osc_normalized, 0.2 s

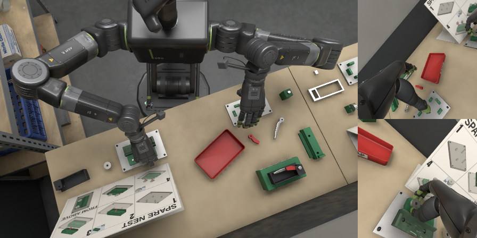R 484 -66 54, 0 0 -100, 93 37 0, 21, tips 15 27 124, 24 63 126, 6 64 125, -11 43 56, -22 42 51. L 341 254 203, 0 0 -100, -100 -2 0, 96, tips 15 12 123, 21 -106 124, 4 -106 125, -13 -107 122, -28 -104 102. Base. Camera 574 45 1009, -23 0 -97, -1 100 0

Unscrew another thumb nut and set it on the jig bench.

[-0.002, -0.003, 0.001, 0.001, -0.004, 0.449, 0.87, 0.000, 0.000, 0.000, 0.000, 0.000, 0.000, 0.000, 0.000, 0.000, 0.000, 0.000, 0.000, 0.000, 0.000, 0.000, 0.000, 0.000, 0.000, 0.000, 0.000, 0.000, -1.00, 0.000, 0.000, 0.000, 0.000, 0.000, 0.000, 0.000, 0.000, 0.000, 0.000, 0.000, 0.000, 0.000, 0.000, 0.000, 0.000, 0.000, 0.000]
